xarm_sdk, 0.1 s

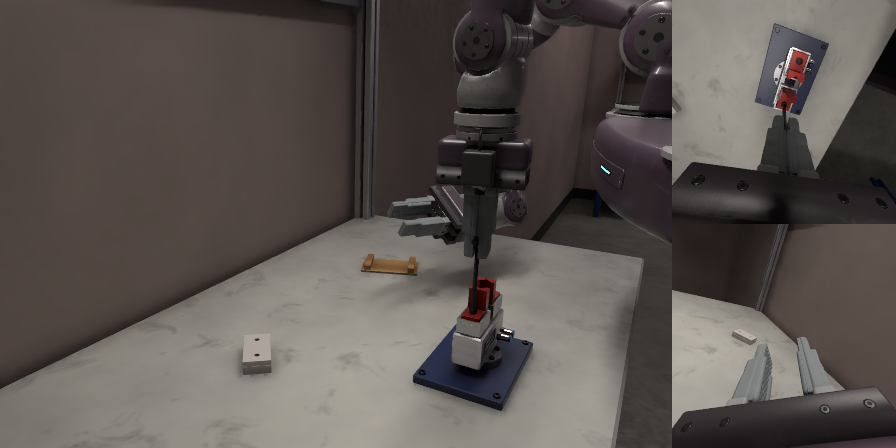R 413 -115 136, 68 73 4, 61 -60 51, 32. L 277 101 177, -1 1 -100, -100 8 1, 4. Base. Camera 238 702 378, 32 -90 -29, -94 -33 0
right.set_servo_cartesian([412.5, -114.8, 136.2, 85.0, -59.0, 141.0])
right.set_gripper_position(287)
left.set_servo_cartesian([276.5, 100.6, 177.3, 179.5, 0.3, -94.8])
left.set_gripper_position(38)
base.move(0.0, 0.0, 0.0)

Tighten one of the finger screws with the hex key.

right.set_servo_cartesian([412.8, -115.0, 136.1, 84.8, -58.9, 141.2])
left.set_servo_cartesian([277.3, 100.0, 174.9, 179.7, -0.1, -123.3])
left.set_gripper_position(0)
